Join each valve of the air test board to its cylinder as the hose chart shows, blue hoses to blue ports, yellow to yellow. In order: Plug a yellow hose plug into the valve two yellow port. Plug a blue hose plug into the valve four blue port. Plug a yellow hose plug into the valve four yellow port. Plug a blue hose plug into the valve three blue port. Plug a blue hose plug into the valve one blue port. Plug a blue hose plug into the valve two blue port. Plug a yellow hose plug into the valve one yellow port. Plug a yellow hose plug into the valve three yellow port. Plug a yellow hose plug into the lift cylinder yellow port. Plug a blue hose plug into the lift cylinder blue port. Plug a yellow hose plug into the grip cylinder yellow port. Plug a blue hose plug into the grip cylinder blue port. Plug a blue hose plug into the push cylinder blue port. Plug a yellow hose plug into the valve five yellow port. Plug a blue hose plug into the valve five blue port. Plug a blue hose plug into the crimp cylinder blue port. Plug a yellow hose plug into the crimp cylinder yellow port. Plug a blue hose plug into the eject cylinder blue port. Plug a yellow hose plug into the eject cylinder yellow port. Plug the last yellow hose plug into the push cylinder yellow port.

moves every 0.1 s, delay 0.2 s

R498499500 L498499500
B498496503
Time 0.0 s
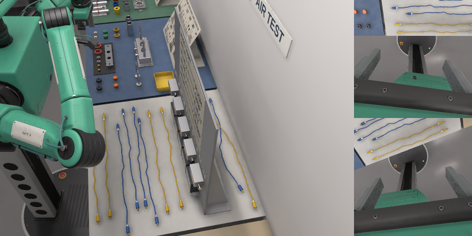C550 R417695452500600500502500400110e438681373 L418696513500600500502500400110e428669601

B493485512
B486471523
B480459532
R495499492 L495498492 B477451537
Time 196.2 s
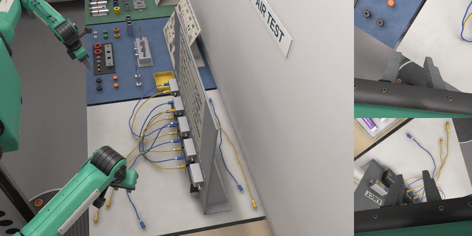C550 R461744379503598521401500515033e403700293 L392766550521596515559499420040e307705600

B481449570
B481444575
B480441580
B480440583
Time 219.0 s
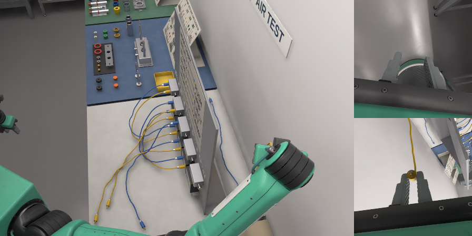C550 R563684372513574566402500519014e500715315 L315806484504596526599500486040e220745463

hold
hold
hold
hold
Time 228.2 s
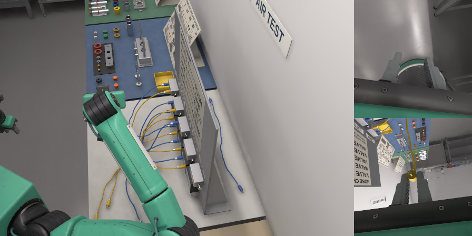C550 R444692436486558580401499484014e500706331 L315806484504596526599500486040e220744463

R476499548
R476499550
R477500551e483478546
R478500550
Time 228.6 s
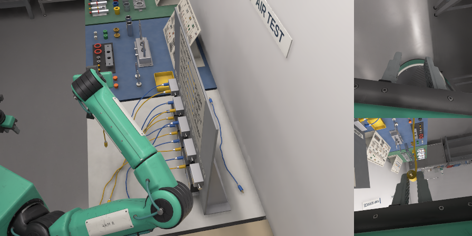C550 R433693457486558580401499484014e494695350 L315806484504596526599500486040e220745463

R480499549
R483499547
R485500544
R486501542
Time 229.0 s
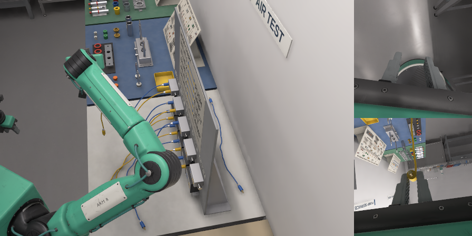C550 R423693478486558580401499484014e486688367 L315806484504596526599500486040e220745463

R489500538
R491500534e482496529
R492500529
R493499526
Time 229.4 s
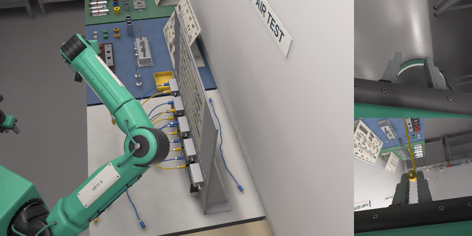C550 R417694496486558580401499484014e478687382 L315806484504596526599500486040e220745463

R494500523
R496501521
R497501516
R497501513
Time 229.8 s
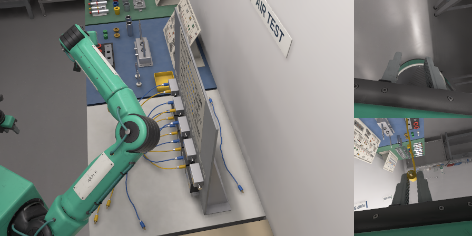C550 R414694507486558580401499484014e473686390 L315806484504596526599499486040e220745463

R497500509
R498500506
R500499502
hold
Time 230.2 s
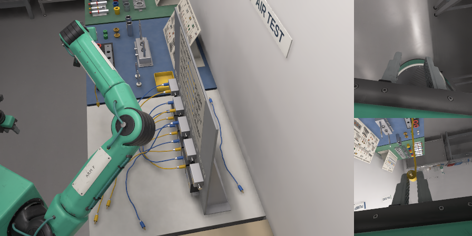C550 R412695513486558581401499484014e470687394 L315806484504596526599499486040e220745463

hold
hold
hold
hold
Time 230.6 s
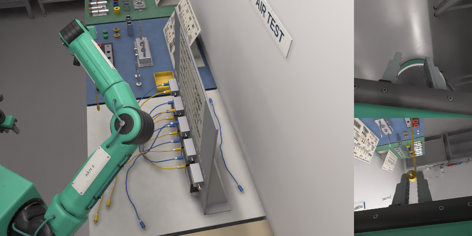C550 R412695514486558581401499484014e470687394 L315806484504596526599499486040e220745463

R502499497
hold
hold
hold
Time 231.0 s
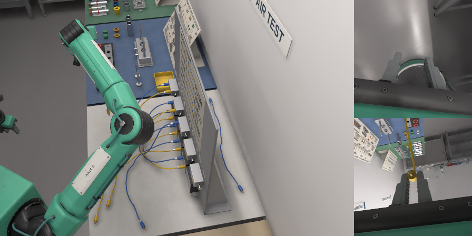C550 R413695514486558581401499484014e470687394 L315806484504596526599499486040e220745463

hold
hold
hold
hold
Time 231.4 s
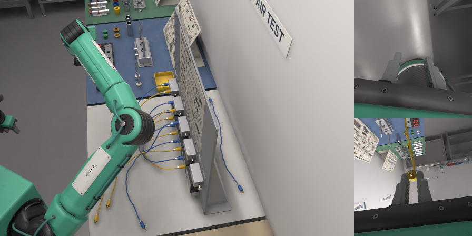C550 R413695514486558581401499484014e470687394 L315806484504596526599499486040e220745463

hold
hold
hold
hold
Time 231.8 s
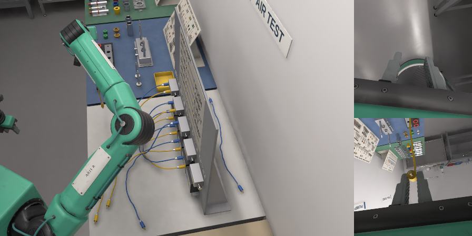C550 R413695514486558581401499484014e470687394 L315806484504596526599499486040e220745463

hold
hold
hold
hold
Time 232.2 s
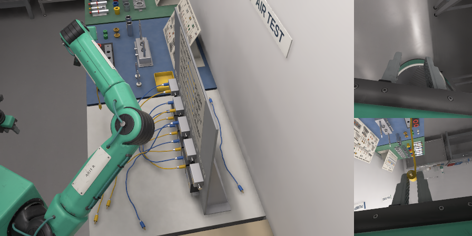C550 R413695514486558581401499484014e470687394 L315806484504596526599499486040e220745463

hold
hold
hold
hold
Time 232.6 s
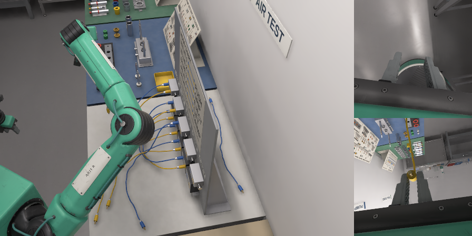C550 R413695514486558581401499484014e470687394 L315806484504596526599499486040e220745463

hold
hold
hold
hold
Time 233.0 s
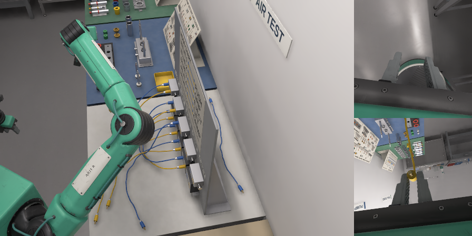C550 R413695514486558581401499484014e470687394 L315806484504596526599499486040e220745463

hold
hold
hold
hold
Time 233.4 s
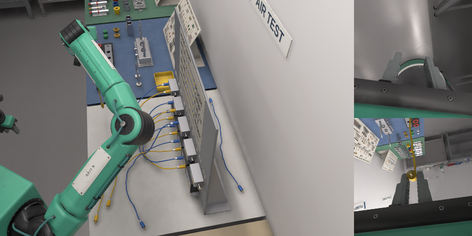C550 R413695514486558581401499484014e470687394 L315806484504596526599499486040e220745463

hold
hold
hold
hold
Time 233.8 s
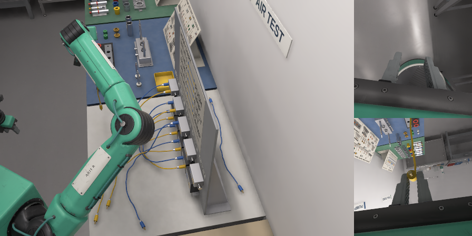C550 R413695514486558581401499484014e470687394 L315806484504596526599499486040e220745463

hold
hold
hold
hold
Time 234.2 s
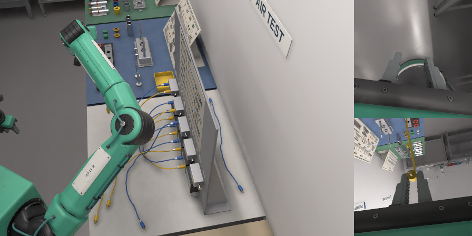C550 R413695514486558581401499484014e470687394 L315806484504596526599499486040e220745463

hold
hold
hold
hold
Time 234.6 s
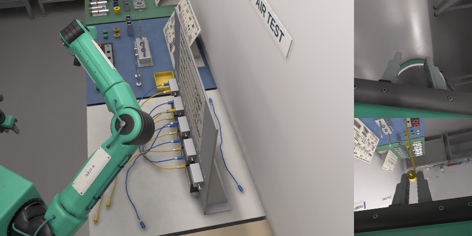C550 R413695514486558581401499484014e470687394 L315806484504596526599499486040e220745463

hold
hold
hold
hold
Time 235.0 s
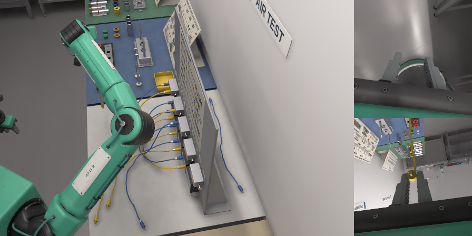C550 R413695514486558581401499484014e470687394 L315806484504596526599499486040e220745463

R501506495
R502514492
R503522487
R503528483
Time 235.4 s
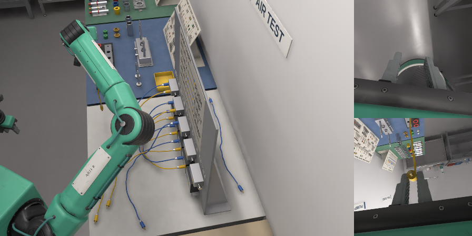C550 R413697513486558581401499484014e472688393 L315806484504596526599499486040e220745463

R503535478
R503538474e517507484
R505538471
R507537470
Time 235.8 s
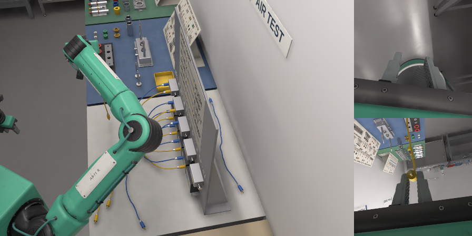C550 R414710506487557581401499484014e479691387 L315806484504596526599499486040e220745463

R508536471
R509535473
R509536473499499499500e517515483
R510537472499497499500
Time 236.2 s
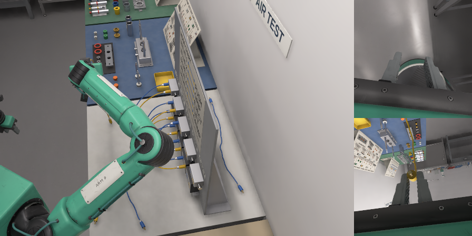C550 R417726495486557581401500484014e487696380 L315806484504596526599499486040e220745463

R509534470499497500500
R510534468499497500500e517519478
R511532468499496500500
R512532470499496500500
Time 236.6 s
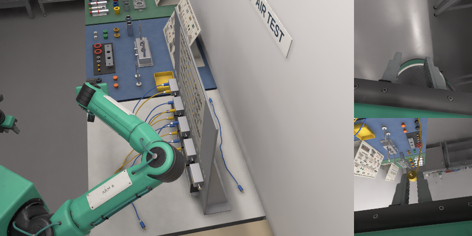C550 R421741484484558580402500481014e495704371 L315806484504596526599499486040e220745463

R514533471498496500500e515522474
R516533471498495499500
R515533470499495499500
R513532469499495499500e511522470
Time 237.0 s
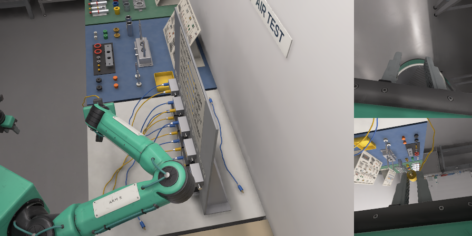C550 R427755471480560578403500475014e502713359 L315806484504596526599499486040e220745463

R513533469498495500500
R514533471498495500500
R517533472498495500500
R518531472499495499500e503519465
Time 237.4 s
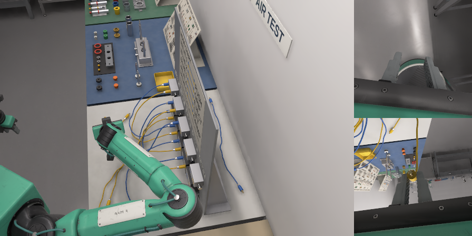C550 R433769459475561575405500468014e506724346 L315806484504596526599499486040e220745463

R519532472499495499500
R519533472498495499500
R520533473498495500500
R521532474499495500500e496524465
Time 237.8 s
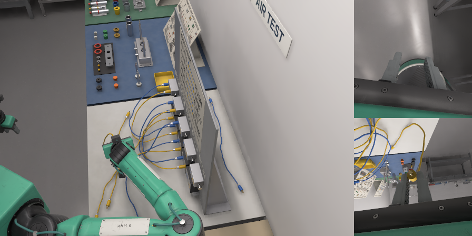C550 R441783448470563572408501461014e507732330 L315806484504596526599499486040e220744463

R521532473499495499500
R521532473498495499500
R522532473498496499500
R523531474499496499500
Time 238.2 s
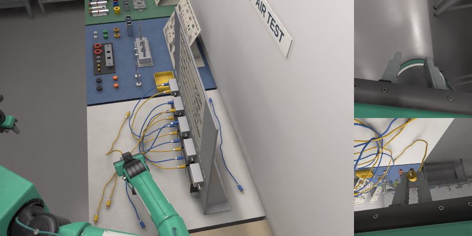C550 R450796437465564568411501454014e505741315 L315806484504596526599500486040e220745463

R523530475499496499500
R523530476499496500500
R523531476499496500500
R523531476499497499500
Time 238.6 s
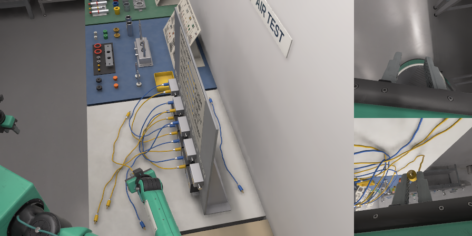C550 R459810427462566565414500449014e501746304 L315806484504596526599500486040e220745463

R523531478499497499500
R522531481
R520530483
R518528485
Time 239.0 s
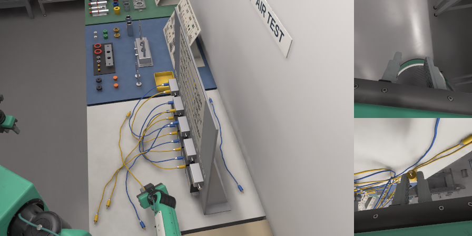C550 R469823418459567562416499446014e499748299 L315806484504596526599500486040e220745463

R515524488
R511521491
R509518492
R507514493
